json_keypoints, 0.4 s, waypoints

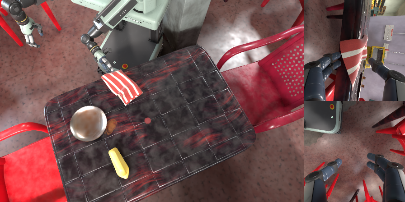R 505 -271 850, 0 1 -100, 98 20 0, 60, tips 0 -39 146, 12 38 147, -12 38 147. L 479 151 720, 45 85 -28, 13 24 96, 66, tips 0 42 145, 12 -41 146, -12 -40 146. Camera 939 591 1860, -31 -13 -94, -38 92 0
{"right": {"points": [505.2, -271.4, 970.1, 466.1, -278.8, 850.0, 544.8, -262.4, 850.3], "thumb": [0.0, -39.1, 145.9], "index": [11.5, 38.4, 146.8], "middle": [-11.5, 38.3, 146.8]}, "left": {"points": [424.6, 49.2, 752.9, 484.5, 161.4, 761.0, 473.4, 140.6, 678.7], "thumb": [0.0, 42.1, 145.3], "index": [11.5, -40.8, 146.4], "middle": [-11.5, -40.4, 146.3]}}

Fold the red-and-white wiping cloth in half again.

{"right": {"points": [505.2, -271.5, 970.1, 466.0, -278.9, 849.9, 544.9, -262.4, 850.2], "thumb": [0.0, -38.8, 145.9], "index": [11.5, 38.8, 146.9], "middle": [-11.5, 38.7, 146.8]}, "left": {"points": [430.4, 54.4, 752.8, 490.3, 166.6, 760.9, 479.2, 145.8, 678.8], "thumb": [0.0, 42.0, 145.3], "index": [11.5, -41.1, 146.4], "middle": [-11.5, -40.7, 146.1]}}
